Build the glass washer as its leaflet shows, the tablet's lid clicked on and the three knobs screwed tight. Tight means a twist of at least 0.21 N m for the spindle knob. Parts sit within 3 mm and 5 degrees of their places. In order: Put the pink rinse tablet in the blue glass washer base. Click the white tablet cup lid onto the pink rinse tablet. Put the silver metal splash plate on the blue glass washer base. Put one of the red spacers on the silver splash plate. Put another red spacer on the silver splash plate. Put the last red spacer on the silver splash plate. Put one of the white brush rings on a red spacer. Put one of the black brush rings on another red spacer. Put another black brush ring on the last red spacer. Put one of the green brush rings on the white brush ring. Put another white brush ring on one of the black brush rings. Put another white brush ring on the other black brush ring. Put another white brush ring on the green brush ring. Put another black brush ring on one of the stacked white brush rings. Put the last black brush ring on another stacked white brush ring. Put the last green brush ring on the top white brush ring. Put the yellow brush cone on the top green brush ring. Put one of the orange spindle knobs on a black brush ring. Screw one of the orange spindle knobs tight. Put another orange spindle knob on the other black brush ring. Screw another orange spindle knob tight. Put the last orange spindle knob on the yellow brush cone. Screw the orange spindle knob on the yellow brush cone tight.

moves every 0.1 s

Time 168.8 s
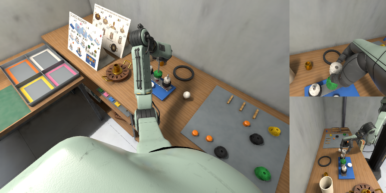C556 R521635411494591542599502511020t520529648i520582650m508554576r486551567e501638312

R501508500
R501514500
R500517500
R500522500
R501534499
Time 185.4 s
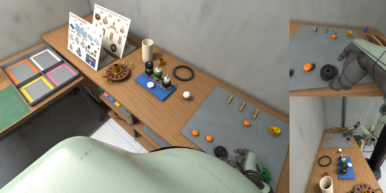C556 R600677286481591537591502541046t519512649i519601650m508553589r487548579e510668241

R491528516t500504500i500497500
R493525513t501508500i501492500m500500497r500501498
R497517507t500502500i500498500m500500501r500500501
R500508502t500503500i500496500m500500501r500500501
Rt500504500i500495500
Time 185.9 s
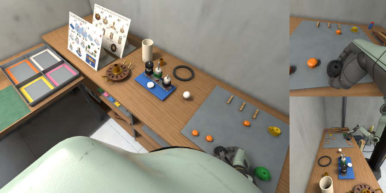C556 R598686290481591537591502541037t519517649i520595650m508553590r487548580e503667240

Rt500504500i500495500
Rt500504500i500495500
Rt500502500i500498500
Rt501508499i501492499m500500497r500500497
Rt501514498i501487498m500499496r500500496
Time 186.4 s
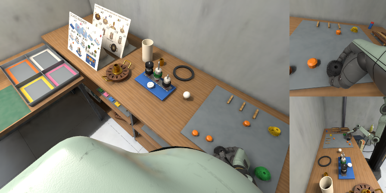C556 R598686290481591538591502541032t520520649i520591650m508553588r487548578e503667240

R500498501t501515498i502485498
R500486502t501516498i502484498m500500496r500500496
R498474504m500500496
R491473516500502500500m500500496r500500497
R482477530500504500500i502484497m500500496r500500497
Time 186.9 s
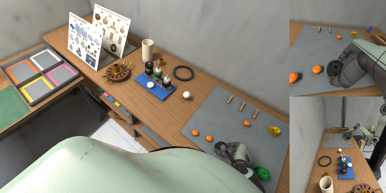C556 R596676296483591538592502538031t520521649i520590650m508552582r487548573e505668241

R478481536500505500500
R477483537500505500500m500500496r500501497
R479485536500505501500
R481485536501505501500
R482485536501504500500m500501498r499501498
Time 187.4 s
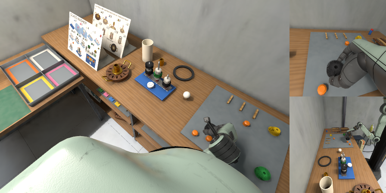C556 R584667316486591539596502529031t520521649i520590650m508552577r487549570e506668239

R481487537501504500500
R480488537501505500500
R479488537500505500500m500501500r500502499
R478487538500504501500
R477487539500504501500
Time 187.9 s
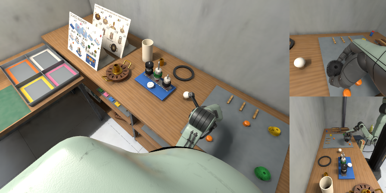C556 R572660337490591540598502519032t520521649i520590650m508554576r486552567e513667248

R476488542500505500500
R474488545501505500500
R471487546501505501500
R469486546500505501500
R471487547500505500500
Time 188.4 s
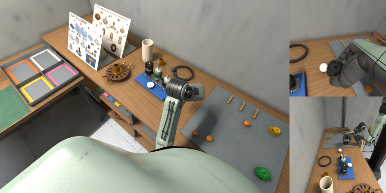C556 R557653362495591541600502508032t520521649i520590650m508554576r486552567e515663269

R474489548500505500500
R473492547500505501500
R472494547501505501500
R472496548501506500500
R473498545500506500500
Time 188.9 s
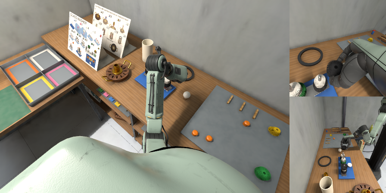C556 R541649389500591541600502497032t520521649i520590650m508554576r486552567e510654292

R477500536500504500500
R484501524501503500500
R493501510
R499500502
hold
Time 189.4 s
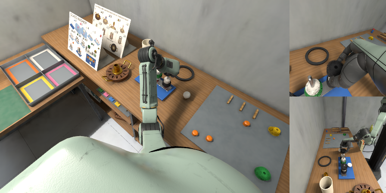C556 R535650398501591542600502492032t520521649i520590650m508554576r486552567e506648301

hold
R502500498
R504501497
R503506497
R501510498
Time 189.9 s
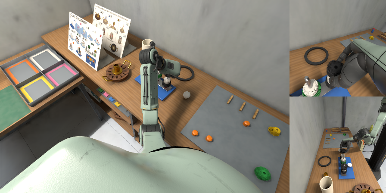C556 R536651397501591542600502493032t520521649i520590650m508554576r486552567e506649299

R501513499
R500516500
R500518500
R500518499t499513498i501489498
R501513499t499504500i500496500
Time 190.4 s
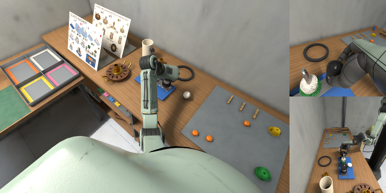C556 R536660397501591542600502493032t520520649i520590650m508554576r486552567e506652295

R501507499t499500500i500501500
Rt500499500
Ri500501500
Ri500501500
Rt500498500i500503500
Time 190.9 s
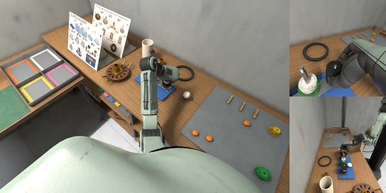C556 R537661397501591542600502493036t520518649i520591650m508554576r486552567e507652295

Rt500494500i500507500m500499504r500498503
Rt499494499m500500507r500497507
Rt499497500m500500507r500497508
R500498500m500500507r500498507
R502488499t500501500m500499506r500500505
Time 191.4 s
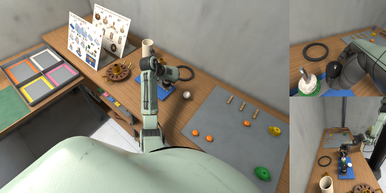C556 R537661396501591542600502493044t519513649i520598650m508553585r486548576e507652295

R505478496m500499505r500500504
R512483484
R520493471i500501500
R527499462500499500500
R531500458500498500500t500499500
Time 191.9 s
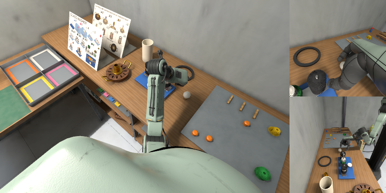C556 R547654383500591542600502494043t520513649i520599650m508552589r486548580e510655289

R532503457
R533506456499499500500i500501500
R533506456499499500500
R532505455
R532505455500499500500
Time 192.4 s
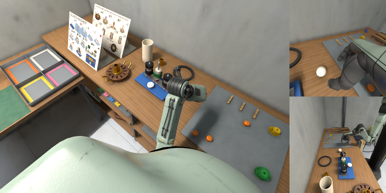C556 R564657361499591542600503496044t520513649i520599650m508552589r486548580e516663270

R532505456
R533506456499499499500
R532508455499499499500
R532508456
R533509457500499499500t500499500i500501500
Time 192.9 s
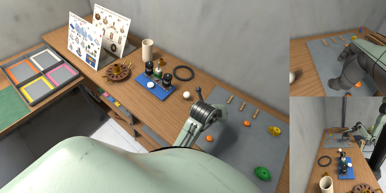C556 R582660336498591542600503499044t520513649i520600650m508552589r486548580e516667253

R533509459
R532509460
R531508460499499500500
R530507460t500499500
R532508460500500499500
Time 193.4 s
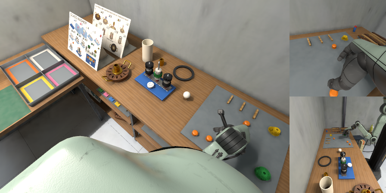C556 R600665313496591542600503502045t520512649i520600650m508552589r486548580e515667245

R532509460500500499500
R532508459499499499500
R531507458
R531506456500500500500
R531505455500499500500
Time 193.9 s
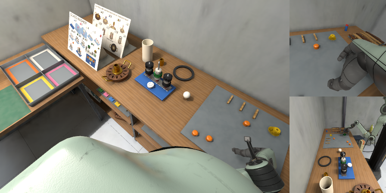C556 R620670287496591542600503504046t520511649i520600650m508552589r486548580e519667243

R532506457
R531507458499499499500
R531506458
R531505458
R527503465499500500500
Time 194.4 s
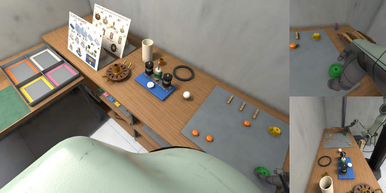C556 R637673264495591542600502506046t520511649i520600650m508552589r486548580e533665239

R521502473
R512501485
R504500495
hold
hold
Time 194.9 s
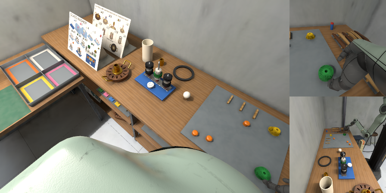C556 R642673258495591541600502507046t520511649i520600650m508552589r486548580e538663237

hold
R498511511500499500500
R497523521t500502500i500498500
R497527520t500504500i500496500
R498523515t500502500i500499500
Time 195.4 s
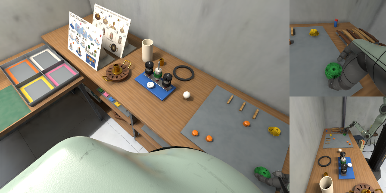C556 R641682265494591541600503508042t520514649i520598650m508552589r486548580e534664239

R499515507t500504500i500497500
R500507501t500505500i500495500
hold
Rt500504500i500495500
Rt500504500i500495500
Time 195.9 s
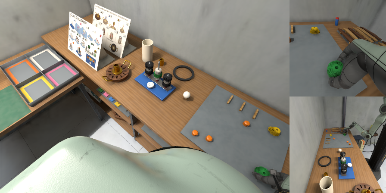C556 R641685267495591541600502507035t520518649i520593650m508552589r486548580e532665240

Rt500499500i499500500
R500500499t500505499i500495499r500500499
Rt500511498i501489498m500500496r500500496
R500498500t501516498i502485498
R499487501m500500496r500500496
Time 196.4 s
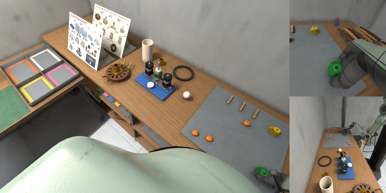C556 R641685266495591541600502507033t520520648i519591650m508552586r486548576e532665240

R497476503t501516498i502485498m500500496r500500497
R490475513i502484498m500500496r500500497
R482478525500499500500m500500496r500501497
R475481534m500500496r500501497
R471482539500499500500
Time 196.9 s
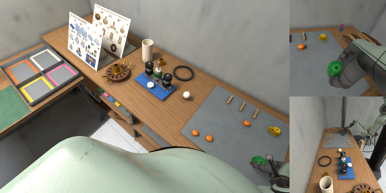C556 R633673276495591541600502508032t520520649i520590650m508553580r486549572e530665242

R469483541501498500500t500516498m500500497r500501497
R470483540
R469484540m500501498r500501498
R467484540500498501500
R466485539m500501499r500501499
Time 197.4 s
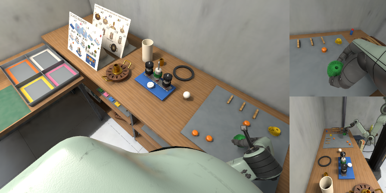C556 R613663301495591541599501510032t520520649i520590650m508553576r486551568e523666246

R468486538501498501500
R469485539
R470484539501498500500
R468485538500498500500
R466487537500498501500
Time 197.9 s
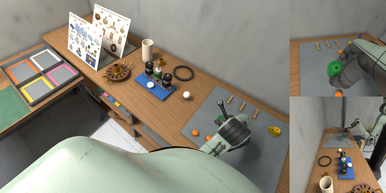C556 R595654322494591541599501512033t520520649i520590650m508554576r486551568e522666251

R466487539
R466487541501498501500
R467487540
R469487539500498500500
R469486538500498500500
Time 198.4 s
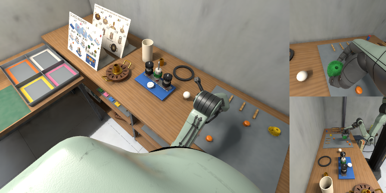C556 R576647344493591541599501515033t520520649i520590650m508554576r486551568e522664263

R469485539500498501500
R467485540500498501500
R465486541
R466487542501498500500
R467489542
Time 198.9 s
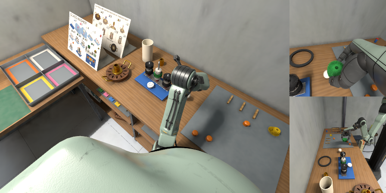C556 R559640364492591541599501517033t520520649i520590650m508554576r486551568e520659281

R468489541
R468489540
R467490540500500501500
R467490541
R468492543501501500500
